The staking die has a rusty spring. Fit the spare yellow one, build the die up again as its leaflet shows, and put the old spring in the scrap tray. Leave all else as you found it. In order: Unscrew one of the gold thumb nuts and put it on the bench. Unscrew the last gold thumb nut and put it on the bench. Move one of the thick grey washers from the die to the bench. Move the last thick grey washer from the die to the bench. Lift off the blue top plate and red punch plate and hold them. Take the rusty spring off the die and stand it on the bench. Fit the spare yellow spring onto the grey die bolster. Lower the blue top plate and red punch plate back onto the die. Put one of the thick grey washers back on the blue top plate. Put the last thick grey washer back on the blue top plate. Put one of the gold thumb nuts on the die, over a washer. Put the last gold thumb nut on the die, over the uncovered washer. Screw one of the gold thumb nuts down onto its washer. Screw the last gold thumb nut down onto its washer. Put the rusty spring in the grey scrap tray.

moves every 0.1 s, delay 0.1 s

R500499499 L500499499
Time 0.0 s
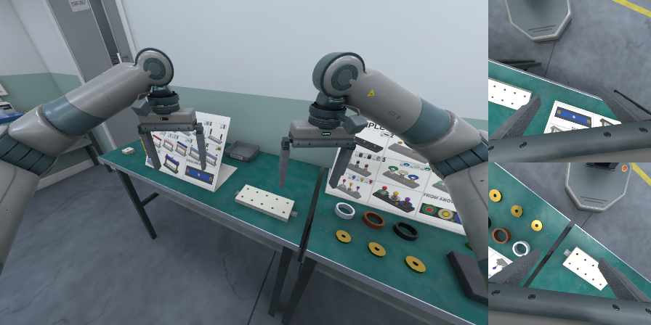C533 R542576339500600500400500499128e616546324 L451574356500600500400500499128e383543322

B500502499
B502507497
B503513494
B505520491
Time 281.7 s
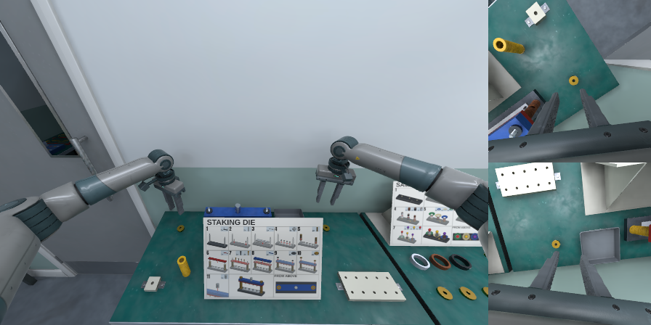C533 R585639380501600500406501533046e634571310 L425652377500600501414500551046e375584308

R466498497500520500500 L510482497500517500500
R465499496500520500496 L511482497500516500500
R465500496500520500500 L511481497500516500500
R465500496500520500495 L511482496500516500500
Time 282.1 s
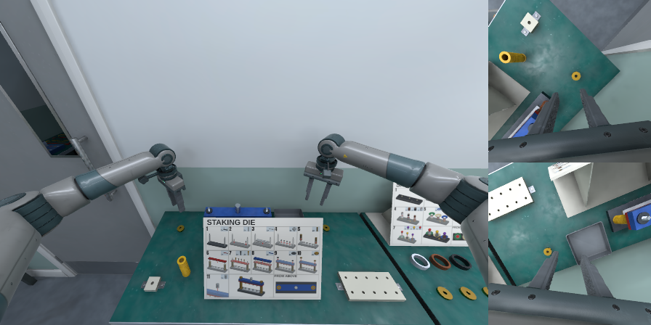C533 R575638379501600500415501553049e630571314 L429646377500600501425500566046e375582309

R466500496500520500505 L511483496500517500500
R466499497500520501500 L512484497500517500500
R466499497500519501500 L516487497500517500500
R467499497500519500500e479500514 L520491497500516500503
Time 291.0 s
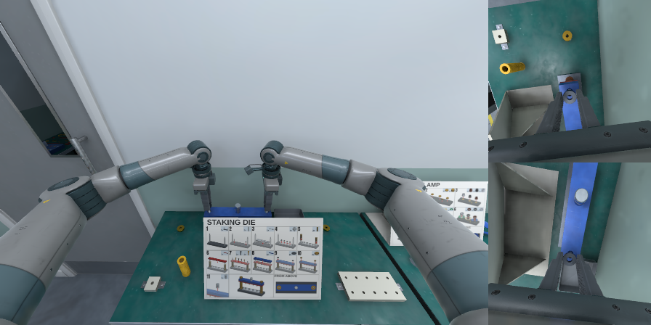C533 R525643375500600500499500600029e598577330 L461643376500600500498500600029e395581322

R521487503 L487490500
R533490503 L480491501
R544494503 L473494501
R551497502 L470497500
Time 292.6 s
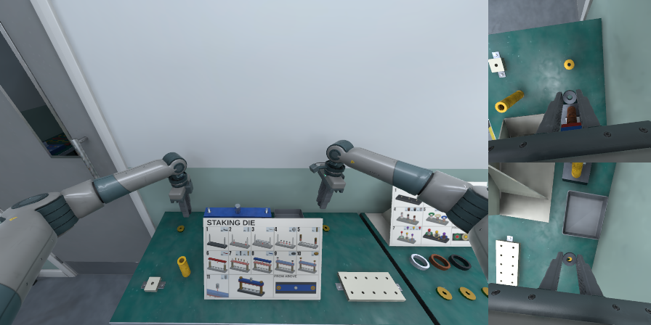C534 R583645380499600500501500600029e629576308 L433658381500600500501500600029e376586317

R505549499 L499535500
R500553498 L499535499
R498554498 L499534499
R498554498 L500535499
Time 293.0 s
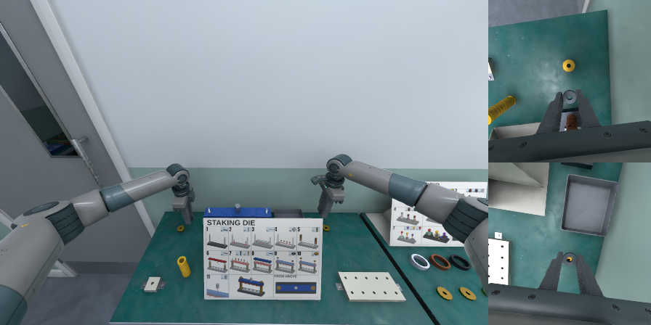C533 R590662381500600499498501600029e633583308 L436671378500600500498500600029e383593312

R498551499 L501533499
R499546499 L501530499
R499536499 L500524499e507510502
R498526499 L499516500
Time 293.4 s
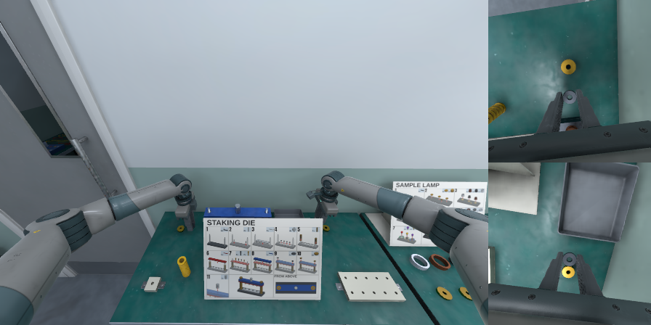C533 R590681381500600499498501600029e630592308 L436683378500600500498500600029e386599311

R499513499 L499508500
hold
R500500499
hold
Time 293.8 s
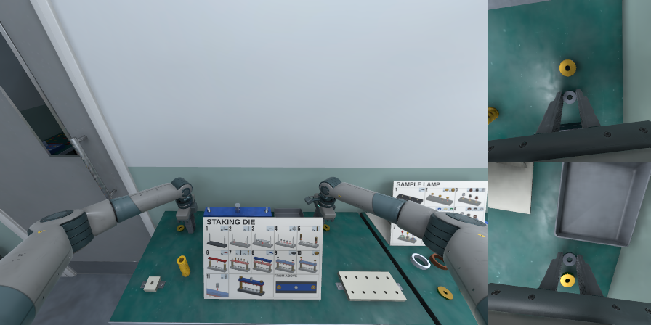C533 R590687381500600500498500600029e628595308 L436687378500600500498500600029e386599311

hold
hold
hold
hold
R499498499
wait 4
R500499500 L499499499
R500500500 L499500499
R501502500 L499501499
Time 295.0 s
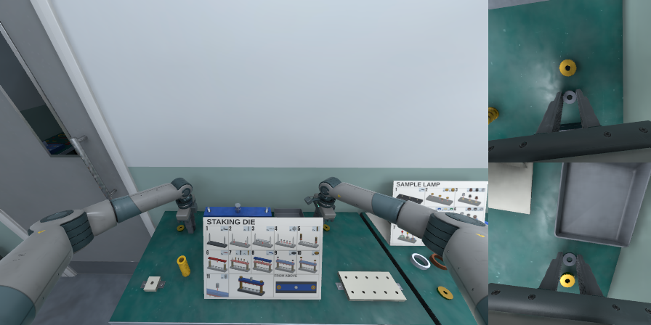C533 R590687381500600500498500600029e628595308 L436687378500600500498500600029e386599311

R501502499 L499503499
R500503499 L500503499
R500502499 L500503499
R500503499 L499503499
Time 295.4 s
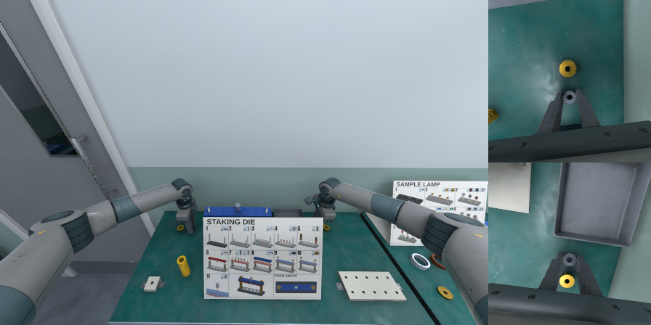C533 R590688381500600500499500600029e628595308 L436688378500600500498500600029e386600311

R500503499 L499503499
R500503499 L500503499
R500503499 L500503499
R501503500 L500504499
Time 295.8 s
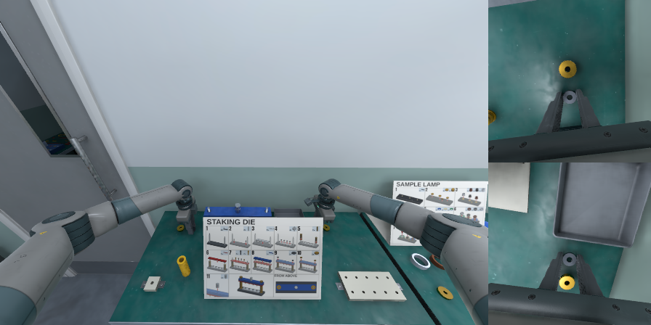C533 R590689381500600500498500600029e627596308 L436689378500600500498500600029e387600311

R501503500 L499504499
R500503500 L500504499
R500499499 L500499499
hold
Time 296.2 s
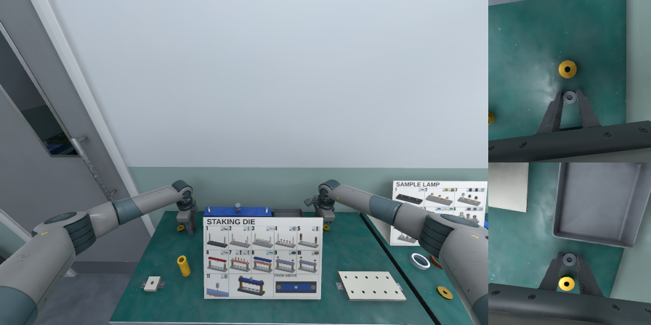C533 R590690382500600500498500600029e627597309 L436690378500600500498500600029e387601311

hold
hold
hold
hold
R500499499500500500514 L500499499500500500515
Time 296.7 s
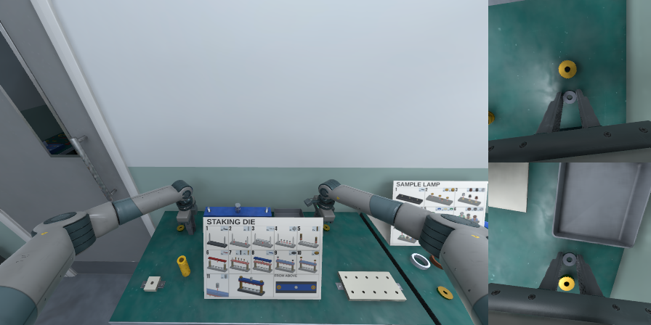C533 R590690381500600500498500600029e627596308 L436690378500600500498500600029e387601311

R500498499500500500513 L500498499500500500513
hold
hold
hold
hold
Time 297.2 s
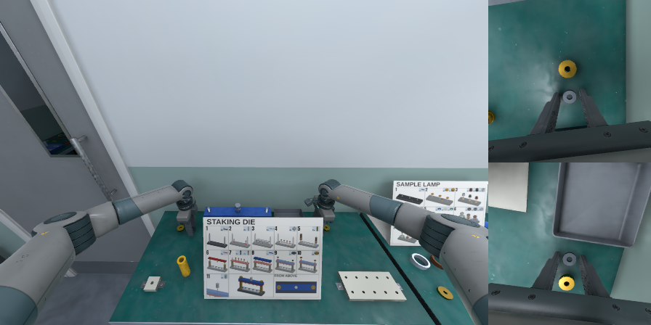C533 R590690381500600500498500600042e627596308 L436690378500600500498500600042e387601311

R499492500 L500497499
R499483500501500500505 L500494499
R499470500 L500489499
R499460498 L500485499
R499451497 L499482499
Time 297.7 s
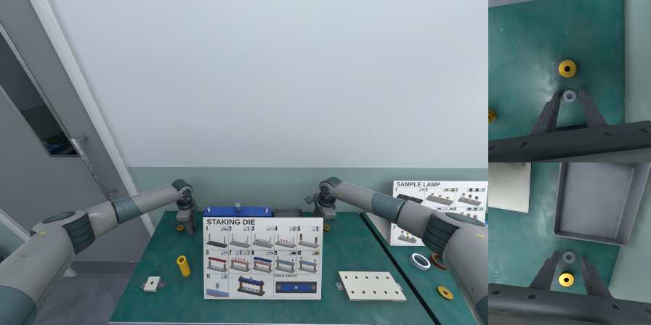C533 R590685382500600501499499600047e628594308 L436688378500600500498500600042e387600311

R500445497 L499480499
R499442498 L499479499
R499442498499500500504 L499480499
R495444498 L499480498
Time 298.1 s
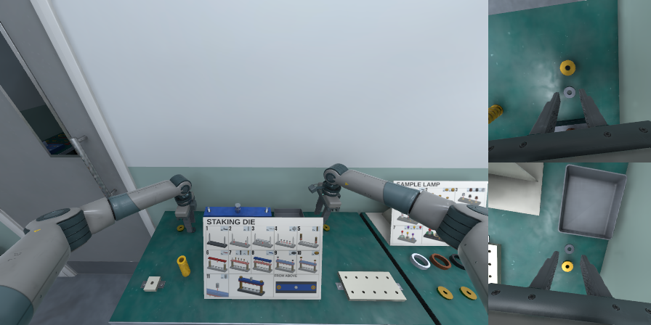C533 R590667381500600501498499600047e633586307 L436682378500600500498500600042e385597311

R489448497499499500507 L500480498
R477453497 L501479498
R466459496500500500508 L501479497500500500504
R458464496 L502479498
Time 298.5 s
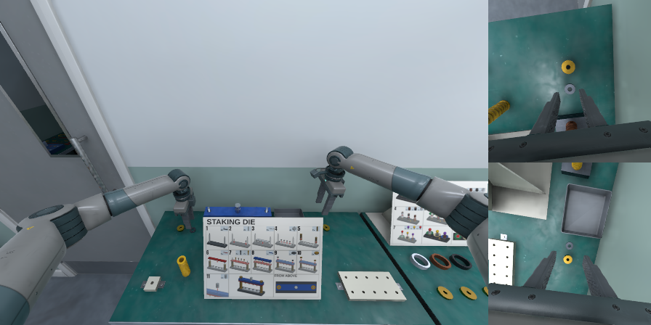C533 R585647380500600501498499600066e633577310 L436674378500600500498500600042e383594311

R454468496500500500504 L502480498
R451473495 L502479499
R449480494 L502479498
R447488494 L502479498
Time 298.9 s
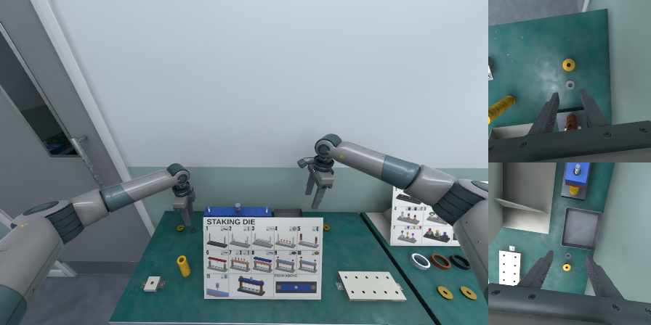C533 R569636379500600501498499600070e625573317 L437667378500600500498500600046e382590312

R445493495 L503479498
R444497497 L503479498e501488504
R444499498 L503479498500500500504
R445500498500501500500 L503480498
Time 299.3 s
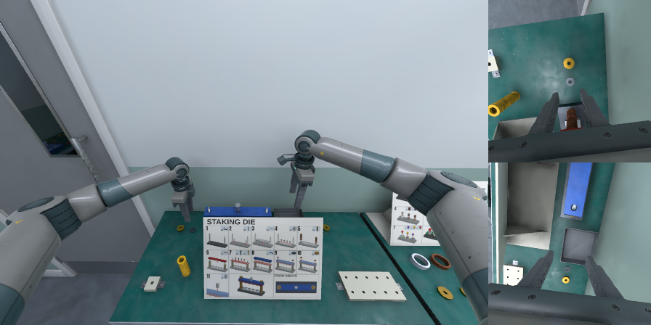C533 R549634378500600501498499600070e613574324 L438660377500600500498500600046e381587313

R445499498 L504480498
R444499497 L504480497
R443499497 L504480497
R443499496 L504479497
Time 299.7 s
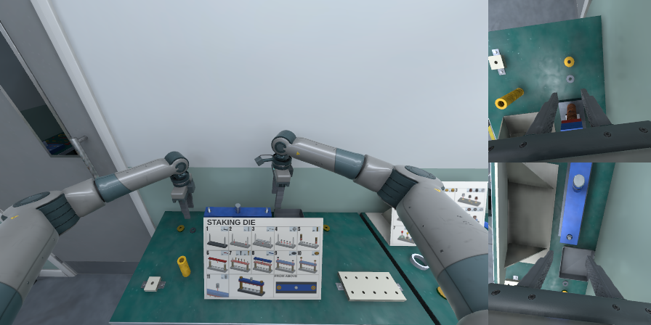C533 R529634377500600500499500600070e598575331 L439654377500600500498500600050e381584313

R444500496 L504479497
R444500497 L504479497
R444502498 L504480497
R449506499 L503480498
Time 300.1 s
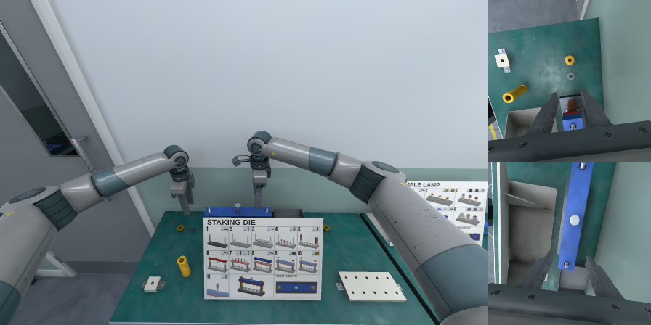C533 R509635376500600500499500600070e581575335 L440647376500600501498499600050e381581314

R456512499 L503480498500500500505
R470521499 L504481498
R483528499 L504482497500500500497
R494529498 L504485497
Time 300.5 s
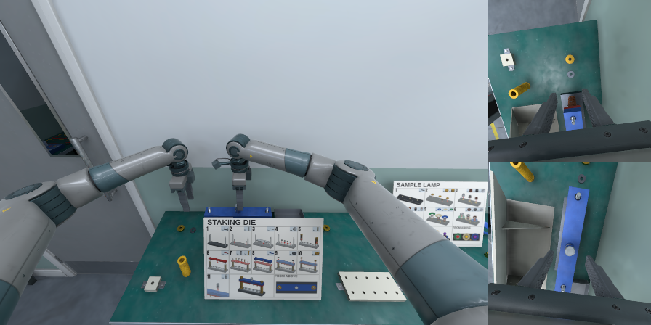C533 R495640376501600500499500600070e570578336 L441640376500600501498499600055e382578315

R499523498 L503488498
R500514498
hold
hold
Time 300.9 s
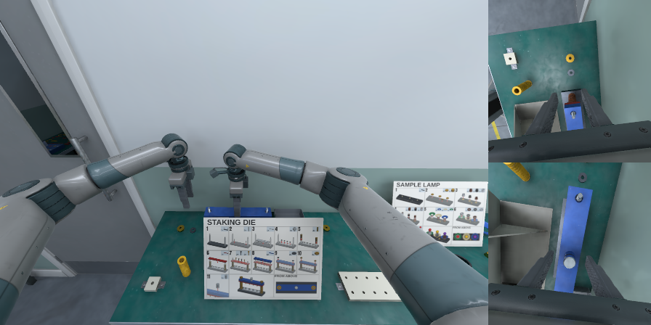C533 R494648376500600500499500600070e569581336 L442637375500600501498499600052e382577315

hold
hold
hold
hold
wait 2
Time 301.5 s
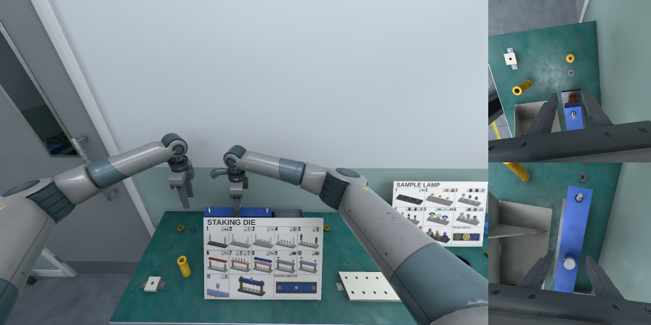C533 R493648376500600501499499600070e569581336 L442637375500600500498500600052e382577315

R502499498 L502498498
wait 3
L501499499
hold
R501499499500500500503
R502502499
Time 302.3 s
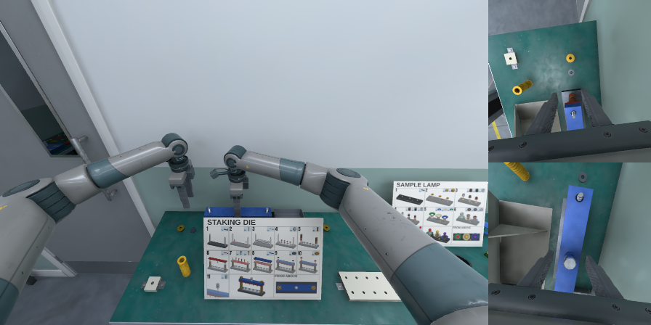C533 R494648376500600501499499600070e570582336 L442636375500600500498500600052e382577315

R502506499500500500496
R502512498
R501518498500501500496
R501522498
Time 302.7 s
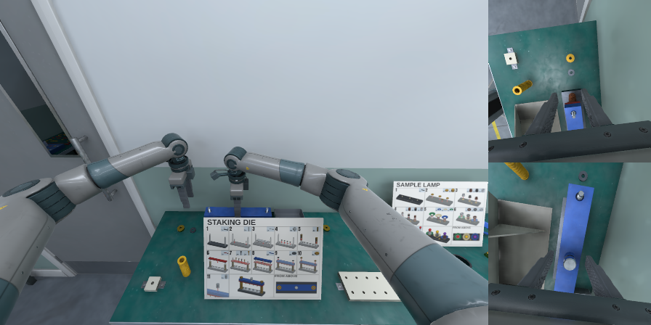C533 R494651376500600500499500600065e569584335 L442637375500600500498500600052e382577315

R501523498
R502522499
R502521499500500500497
R502516499500500500507
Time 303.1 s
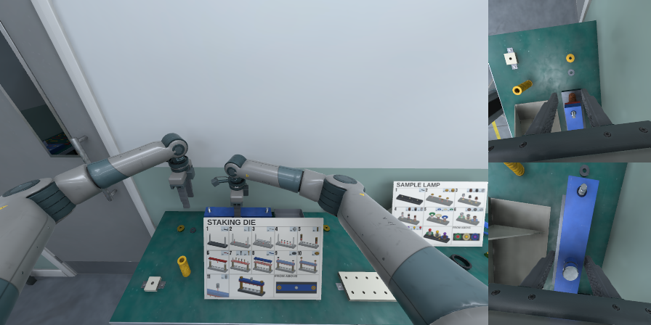C533 R494660375500600500500500600062e569588334 L442637375500600500498500600052e382577315

R500511499
R500506499
hold
hold
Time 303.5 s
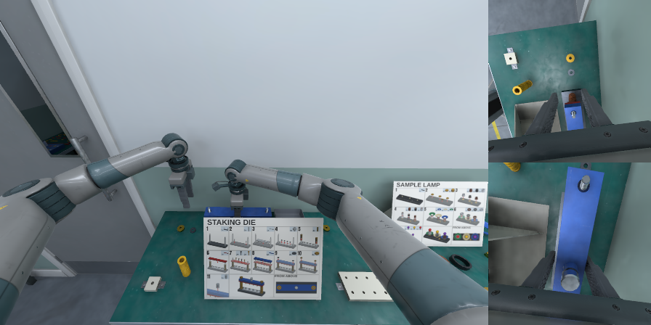C533 R494664375501600500500500600062e568590334 L442637375500600500498500600052e382577315

hold
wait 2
R501499499500500501492
R501499499500500501460
R501499499500500500460
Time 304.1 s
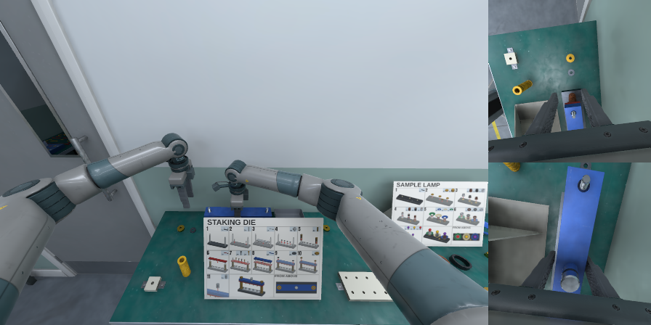C533 R494664376500600500500500600062e568590334 L442637375500600500498500600052e382577315

R501499499500500500460
hold
R501499498500500500490
R501499498500500500490
R501499498500500500490
hold
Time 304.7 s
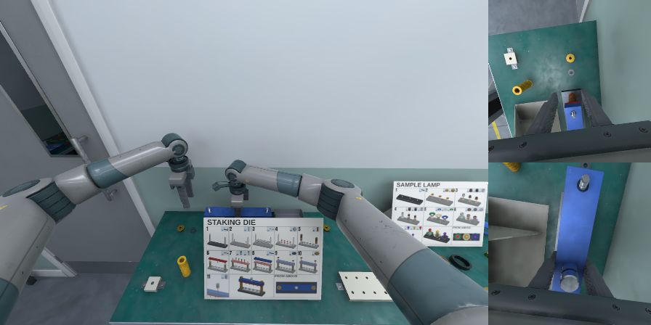C533 R494664376500600500500500600050e568590334 L442637375500600500498500600052e382577315

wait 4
R501498498
R501497499
R500496499
R500494499
R500492499
R500490499
R500488499
R501486499
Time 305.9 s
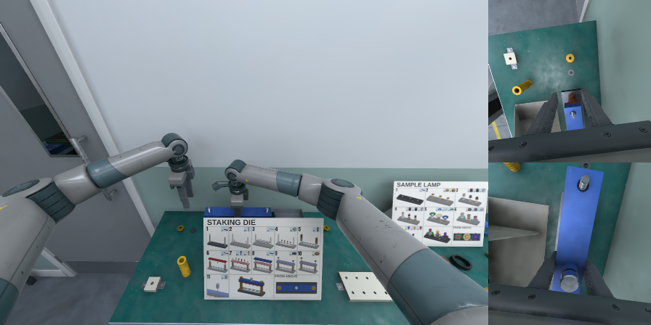C533 R496661378500600499501501600050e570587335 L444635378500600500499500600052e383575318

R501487498
hold
hold
R501490499
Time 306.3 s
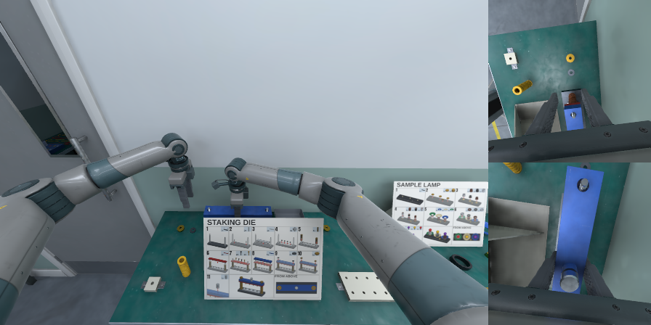C533 R496659378500600500501500600050e570586335 L444634378500600500499500600052e383575318

hold
hold
hold
hold
R501493498
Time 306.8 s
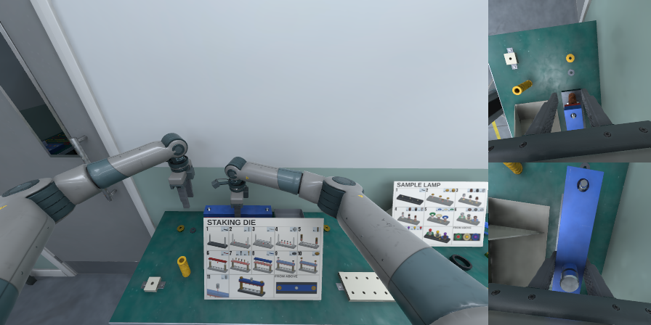C533 R496658378500600500501500600050e571586335 L444634378500600500499500600052e383575318

R500491498
R500489498
R500488498
R501487498
R501486498
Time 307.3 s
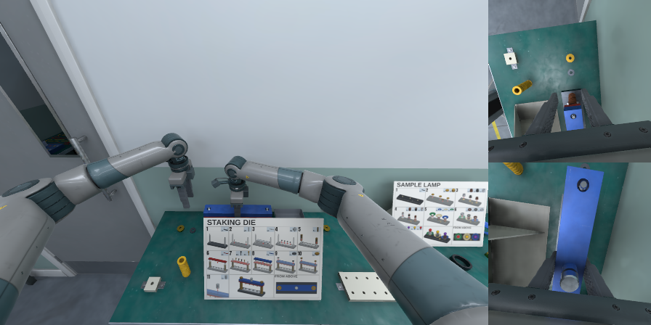C533 R496657377500600500501500600050e571585336 L444634378500600500499500600052e383575318

R501486498
R501487498
R501487499
R500487499
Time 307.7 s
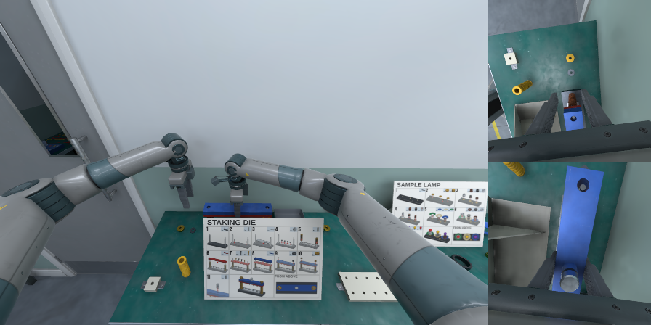C533 R496654377500600500501500600050e571583336 L444635378500600500499500600052e383575318

R500487499
R500487498
R501486498
R501486498
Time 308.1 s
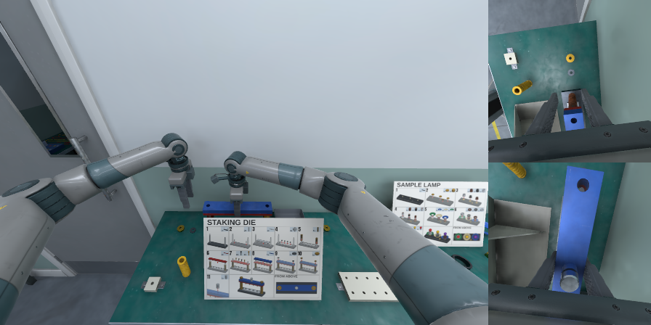C533 R496652378500600500501500600050e571582336 L444635378500600500499500600052e383575318

R502486499
R502487499
R502487499
R501488498
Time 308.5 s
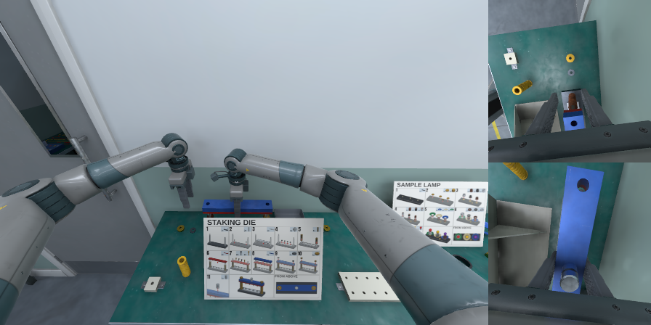C533 R496649378500600500501500600050e571581337 L444635378500600500499500600052e383575318

R501489498
R501490498
hold
hold
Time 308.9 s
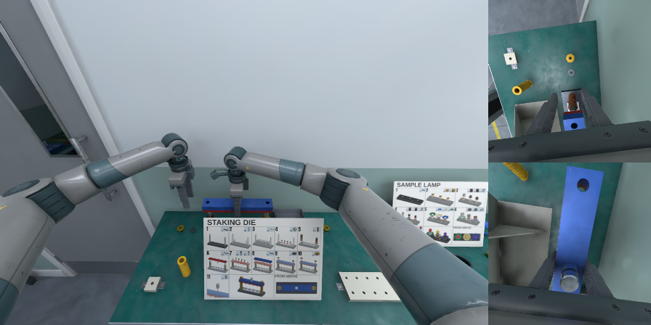C533 R496647378500600500501500600050e571580337 L444635378500600500499500600052e383575318

hold
R501491498
R501488497
R501482497
R501477498
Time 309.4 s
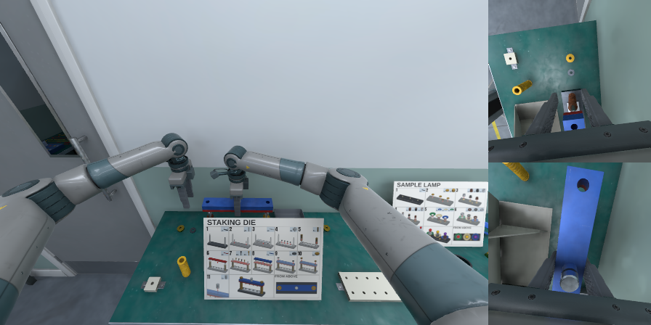C533 R496646377500600500501500600050e572579337 L444635378500600500499500600052e383575318

R501473498
R502472499
R506475498
R510479498
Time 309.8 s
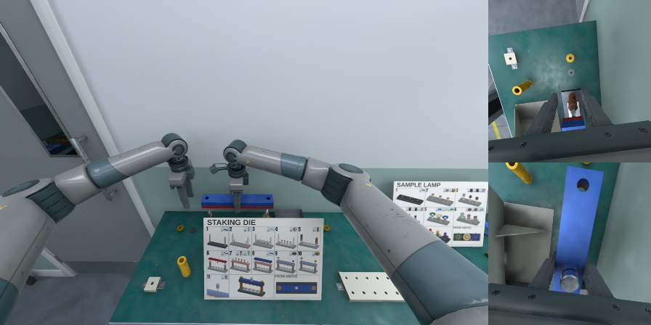C533 R496640377500600500501500600050e572575338 L444635378500600500499500600052e383575318

R517485498
R521490499
R524494499
R525494499
